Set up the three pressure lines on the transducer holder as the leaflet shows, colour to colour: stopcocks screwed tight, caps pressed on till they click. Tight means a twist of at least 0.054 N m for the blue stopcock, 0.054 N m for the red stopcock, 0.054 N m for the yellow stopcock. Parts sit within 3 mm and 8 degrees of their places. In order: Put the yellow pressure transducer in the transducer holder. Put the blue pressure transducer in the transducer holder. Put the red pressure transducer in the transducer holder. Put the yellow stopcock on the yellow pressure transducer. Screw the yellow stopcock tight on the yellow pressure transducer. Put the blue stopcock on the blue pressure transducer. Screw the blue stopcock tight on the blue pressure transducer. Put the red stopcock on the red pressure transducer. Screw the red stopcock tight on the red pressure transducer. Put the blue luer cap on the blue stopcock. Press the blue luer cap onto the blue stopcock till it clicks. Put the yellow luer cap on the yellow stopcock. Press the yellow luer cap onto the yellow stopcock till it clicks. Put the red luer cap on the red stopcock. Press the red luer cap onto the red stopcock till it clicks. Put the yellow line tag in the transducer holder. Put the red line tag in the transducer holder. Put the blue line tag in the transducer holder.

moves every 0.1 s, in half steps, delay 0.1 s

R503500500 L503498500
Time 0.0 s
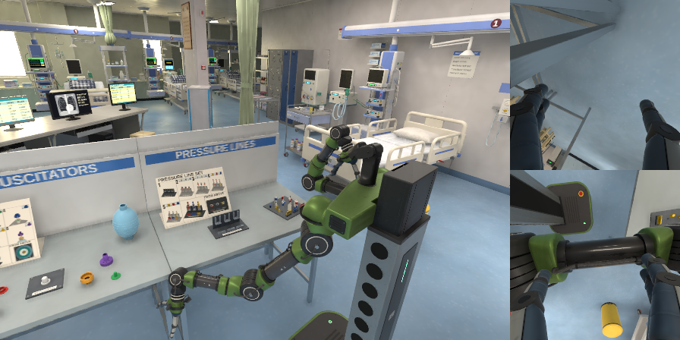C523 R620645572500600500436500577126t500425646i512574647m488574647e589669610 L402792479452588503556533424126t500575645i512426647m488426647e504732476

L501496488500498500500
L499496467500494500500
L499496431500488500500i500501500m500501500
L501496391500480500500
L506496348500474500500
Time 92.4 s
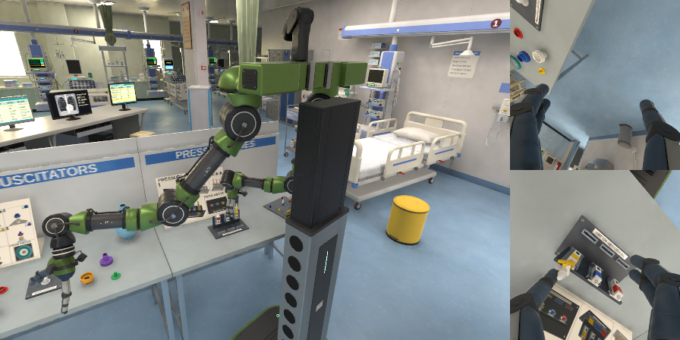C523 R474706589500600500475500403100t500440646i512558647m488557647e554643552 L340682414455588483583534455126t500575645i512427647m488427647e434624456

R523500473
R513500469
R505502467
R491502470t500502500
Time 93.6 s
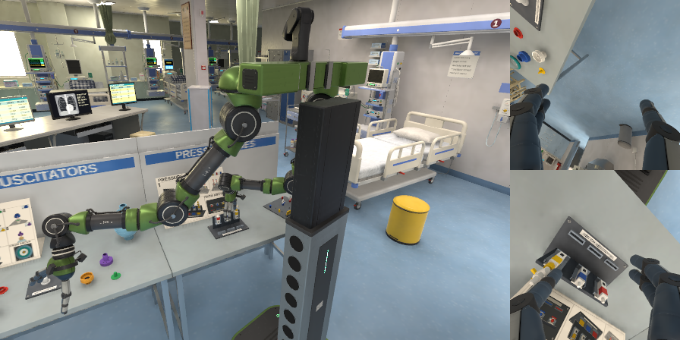C523 R471707581500600500474500403097t500443646i512558647m488557647e552643551 L340682414455588483583534455126t500575645i512427647m488427647e434624456

R502498531t500496499
R512498529
R519498526t500497499
R528498516t500497499
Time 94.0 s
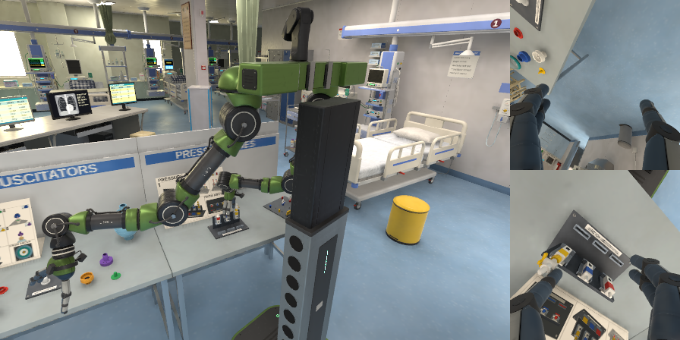C523 R470707586500600500475500403097t500443646i512558647m488557647e550643552 L340682414455588483583534455126t500575645i512427647m488427647e434624456

R531500509
R531500498t500498500
R528500490
R524502484
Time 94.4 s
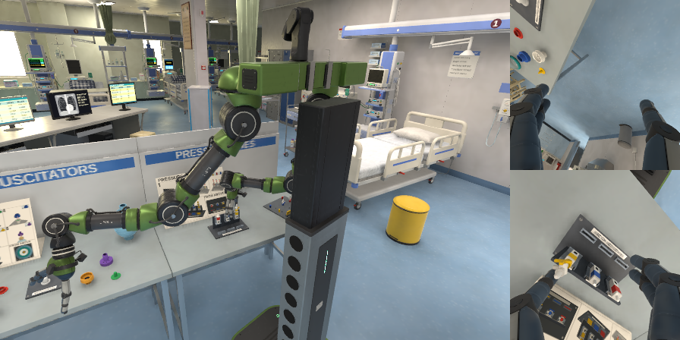C523 R474707588500600500475500403100t500440645i512558647m488557647e554643552 L340682414455588483583534455126t500575645i512427647m488427647e434624456

R520502483500500500500t500501500
R516502483
Rt500504501
Rt500506501
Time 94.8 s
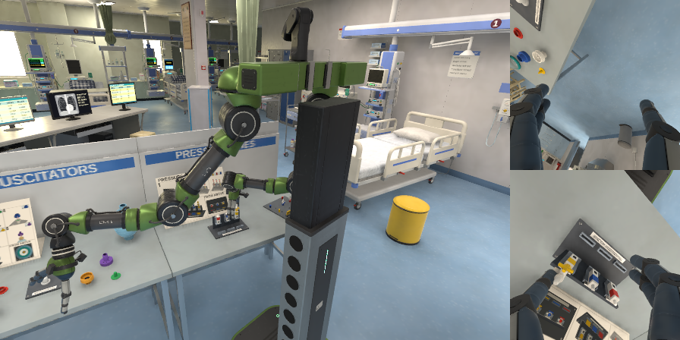C523 R475707586499600500476500403105t500436644i512558647m488557647e557644551 L340682414455588483583534455126t500575645i512427647m488427647e434624456

Rt500508502
Rt500509502
Rt500511502
Rt500512502
Rt500513502
Rt500513502
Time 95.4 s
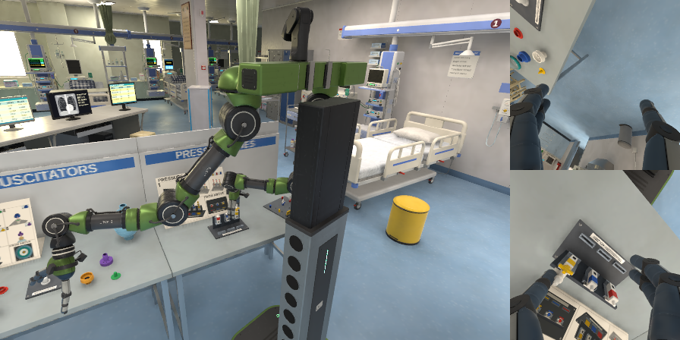C523 R476706586499600501476501403104t500437644i512558647m488557647e557644551 L340682414455588483583534455126t500575645i512427647m488427647e434624456

R510502491t500514503
Rt500514503
R511504489t500515503
R511504489t500515502
Rt500516502
Rt500517502
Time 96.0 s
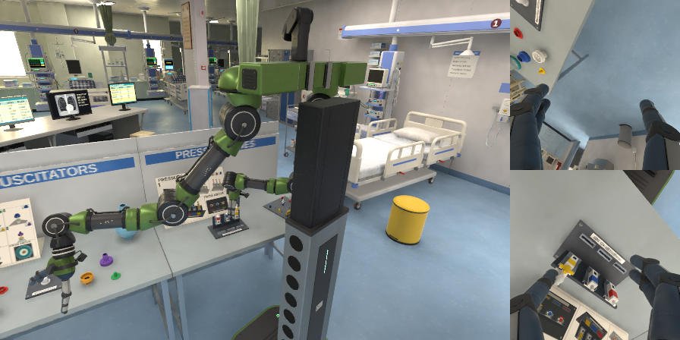C523 R476706586499600502477501403103t500437645i512558647m488557647e557644551 L340682414455588483583534455126t500575645i512427647m488427647e434624456

hold
Rt500517502
Rt500518502
hold
Rt500519502
hold
R508506491t500519502
R505506498t500519502
R499506508t500520502
R495502517
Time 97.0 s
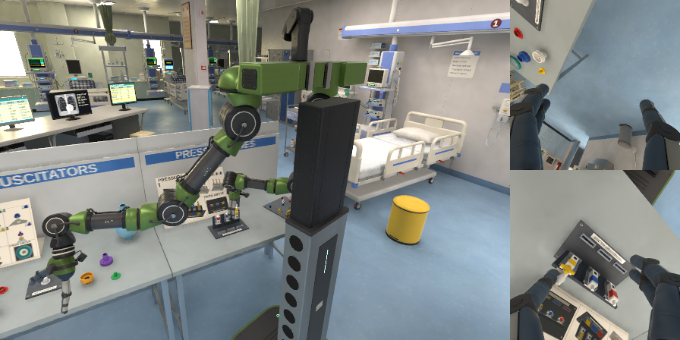C523 R476706586499600502477502403101t500439645i512558647m488557647e557644551 L340682414455588483583534455126t500575645i512427647m488427647e434624456

R490498524
R489486521
R490472518t500510501
R495454513t500505501
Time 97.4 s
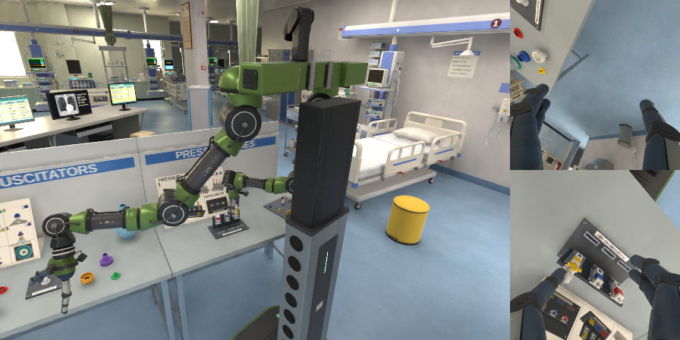C523 R475705589500600501475501403089t500451647i512558647m488557647e555643552 L341682414455588483583534455126t500575645i512427647m488427647e434624456

R502438512498502504500t500501500
R525442524503508508500t500497500
R549456538505518513500t500491499i500498500m500499500
R577474559510538522500t500489499
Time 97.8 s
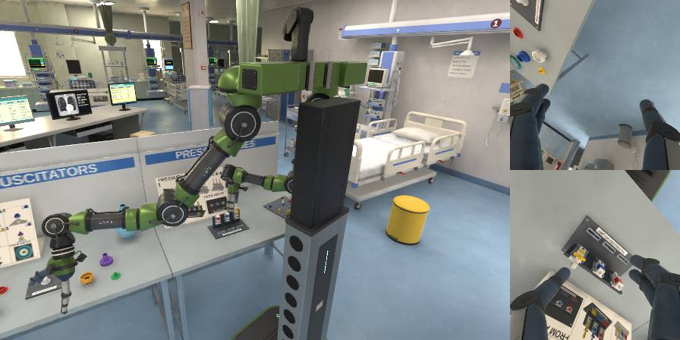C523 R475698591499600500474500403086t500454647i512558647m488557647e555643552 L340682414455588483583534455126t500575645i512427647m488427647e434624456

R597486574513560531500t500497499i500496500m500497500
R604496581516584539500t500501499i500495500m500496500
R604500583514602543500t500506499i500491500m500493500
R597504578510614543500t500503499i500490500m500489499
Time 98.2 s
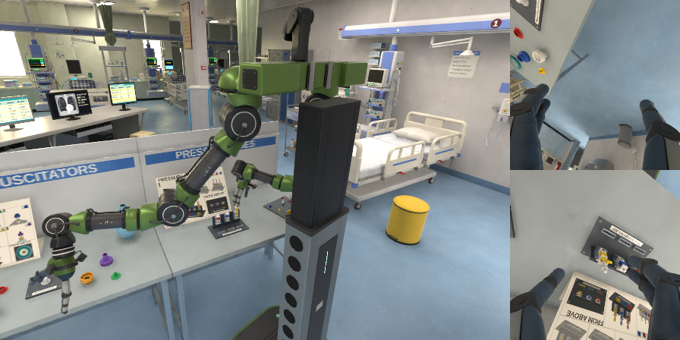C523 R487695602486599508450500413090t500447646i512554647m488555647e566645550 L340682414455588483583534455126t500575645i512427647m488427647e434624456

R591506573504620543500t500507500m500489500
R586508569497622542500t500510500i500490500m500489500
R585510566493622543500t500505500i500497500m500499500
R584512564487622540500t500511499i500491500m500493500
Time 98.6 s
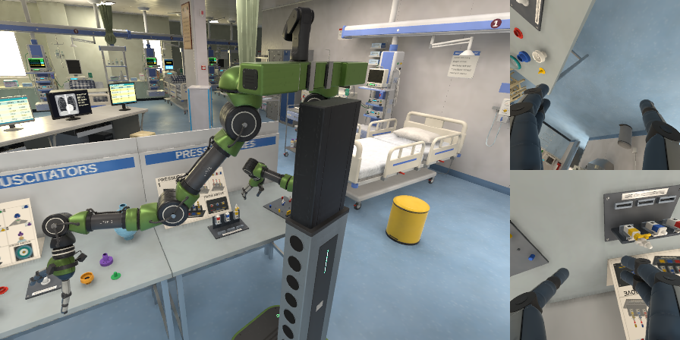C523 R500696614473593524411485457071t500455646i512544647m488543647e573645547 L340682414455588483583534455126t500575645i512427647m488427647e434624456

R580512562483620540500t500506500i500494500m500493500
R576512561479620539500t500512500i500488500m500488500
R575512558477620538500t500511500i500488500m500488500
R573512557475622539500t500502500i500498500m500498500
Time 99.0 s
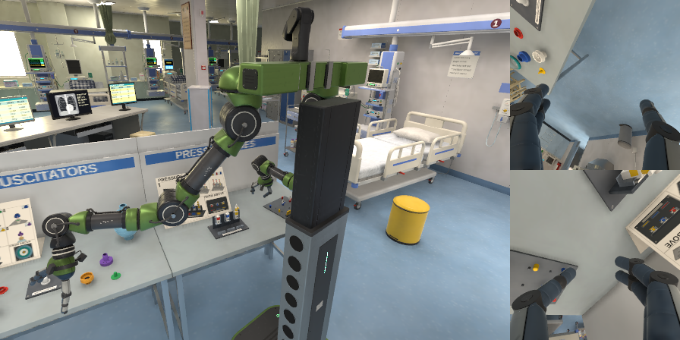C523 R512697624472589535409463520053t500465645i512535647m488535647e573645546 L340682414455588483583534455126t500575645i512427647m488427647e434624456

R573512557475620539500t500508499i500494499m500493499
R575514558476620540500t500504500i500495500m500494500
R577516559476620540500t500508499i500493499m500493499
R580522562474620537500t500501500i500498500m500498500
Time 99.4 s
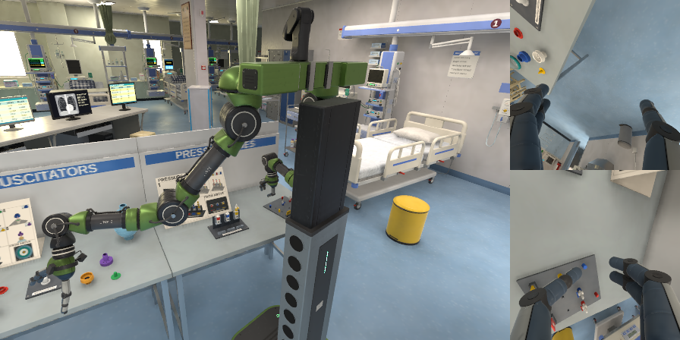C523 R523699633477589540449454573035t500474645i512527646m488527646e571645549 L340682414455588483583534455126t500575645i512427647m488427647e434624456

R582524568471620533500t500505499i500496499m500496499
R586530574462618527500t500498501i500500501m500500501
R591536578456614521500
R590546580449600509500
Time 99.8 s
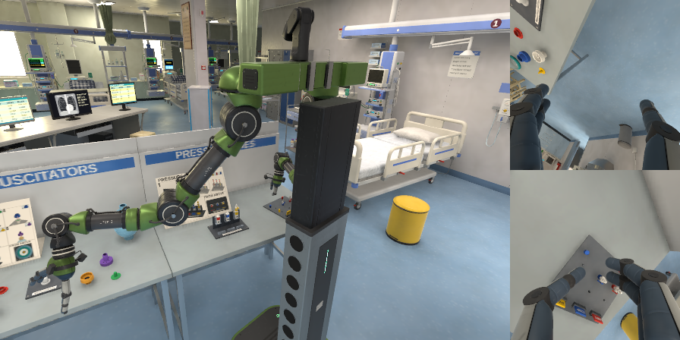C523 R535703642486591538511463592028t500478645i512523646m488523646e569645555 L340682414455588483583534455126t500575645i512427647m488427647e434624456

R585556575444584500500t500499500
R571562563444560494500
R555562549451540492500
R535552530466522494500m500500499
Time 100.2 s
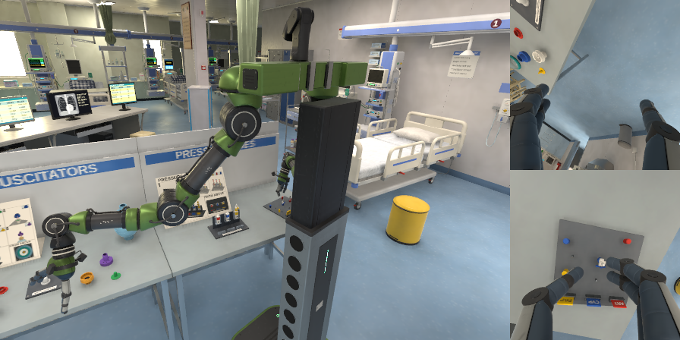C523 R548712654497599515556489582032t500475645i512524647m488524647e569641575 L340682414455588483583534455126t500575645i512427647m488427647e434624456

R518540514
R507526503
R503516499
hold
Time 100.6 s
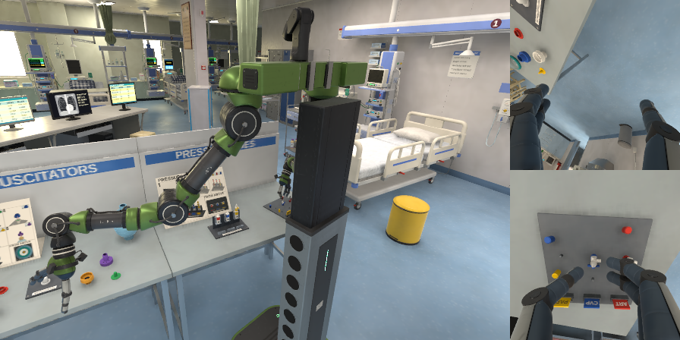C523 R552719657500600500563500577032t500475645i512524647m488524646e569636589 L340682414455588483583534455126t500575645i512427647m488427647e434624456

hold
hold
hold
R502510501
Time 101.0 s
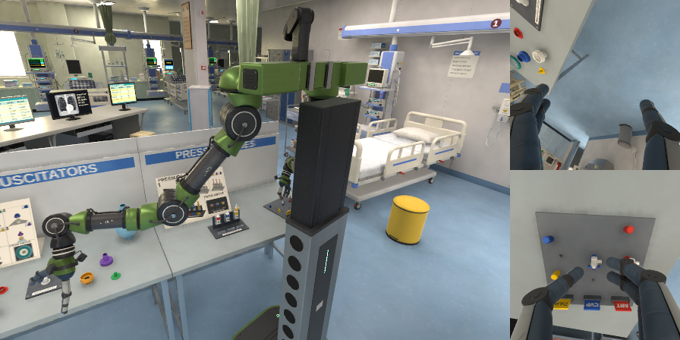C523 R552720657500600500563499577032t500475645i512524647m488524646e569635589 L340682414455588483583534455126t500575645i512427647m488427647e434624456

R503522499
R503534499
R501542498t500502500i500498499m500498500
R500540500t500503499i500496499
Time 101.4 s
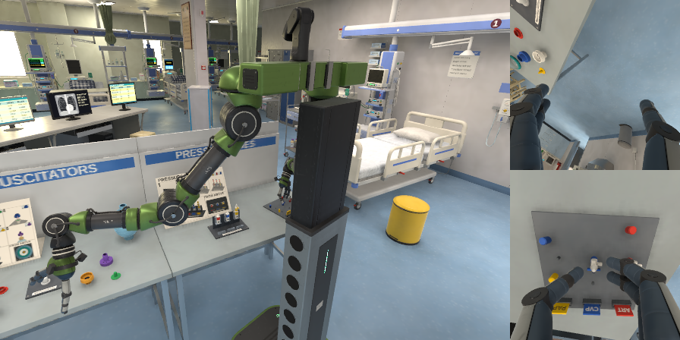C523 R552723657500600501563499578032t500475645i512524647m488524646e569635591 L340682414455588483583534455126t500575645i512427647m488427647e434624456

R500536500t500503500i500496500m500498500
R502526501t500504500i500496500m500496500
R503518499i500496500
Rt500504500i500495500m500496500
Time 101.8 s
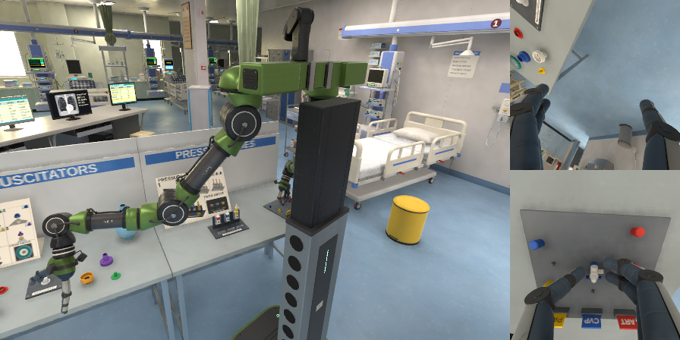C523 R552729657500600500563500578024t500479645i512520647m488521646e568633594 L340682414455588483583534455126t500575645i512427647m488427647e434624456

Rt500504500i500495500m500496500
Rt500504500i500495500m500496500
Rt500504500i500495500m500496500
Rt500504500i500495500m500496500
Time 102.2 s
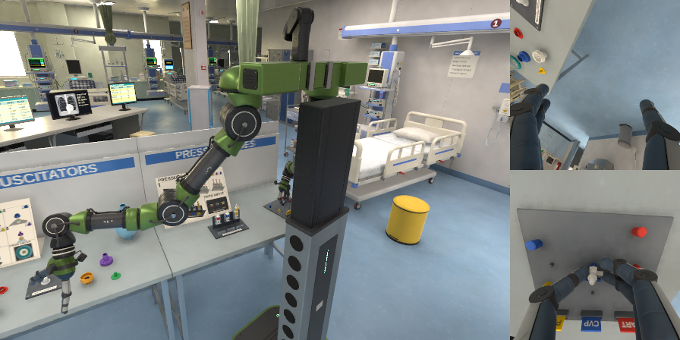C523 R552730657500600501563499578014t500484645i512514647m488517646e568632595 L340682414455588483583534455126t500575645i512427647m488427647e434624456

Rt500499500i500495500m500501500
Ri500495500
Ri500495500
Ri500495500
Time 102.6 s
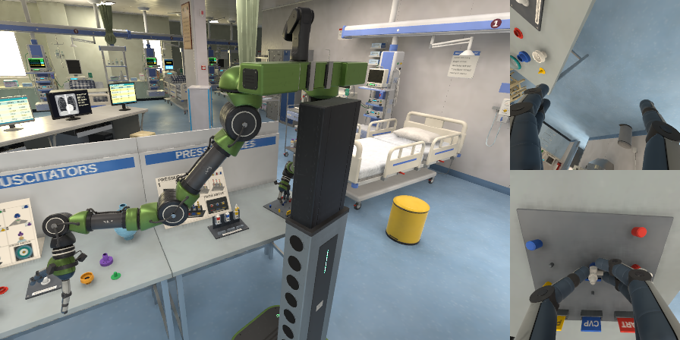C523 R552730657500600501563499578012t500483645i512509647m488517647e568632595 L340682414455588483583534455126t500575645i512427647m488427647e434624456

Rt500503499i500499499m500498499
Rt500507498i500497498m500495499
Rt500504500i500498500m500496500
Rt500501500i500499500m500499500
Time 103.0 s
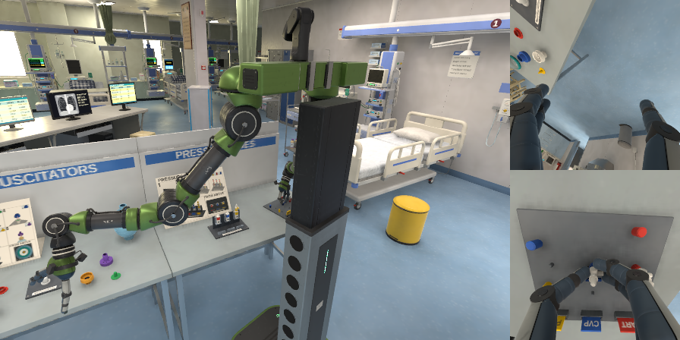C523 R552730657500600501563499578008t500486645i512506646m488517646e568632595 L340682414455588483583534455126t500575645i512427647m488427647e434624456

Rt500503499i500496499m500495498
R503498499t500507497i500494497m500493497
R503484499m500493497
R501466498502500501500t500508496i500495498m500492497
